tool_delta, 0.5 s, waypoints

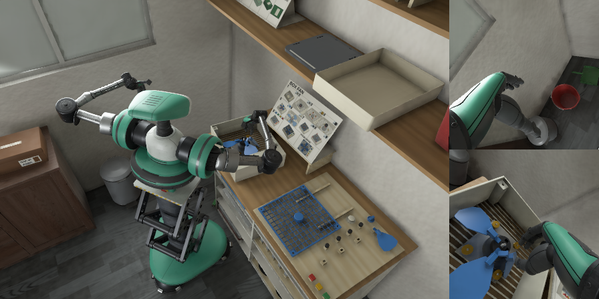R 142 1346 1359, 12 99 -1, -53 7 85, 26, tips 15 26 125, 24 67 125, 6 67 125, -10 40 66, -22 39 60. L -491 1175 1475, 0 100 0, -1 0 -100, 96, tips 15 12 123, 21 -106 124, 4 -106 125, -13 -107 122, -28 -104 102. Base. Camera 2271, 0 74 67, 100 1 0

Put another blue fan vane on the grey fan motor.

R486509523522541477499t500499500i500500500m500500500r500500500l500500500 L500500500 B500500500
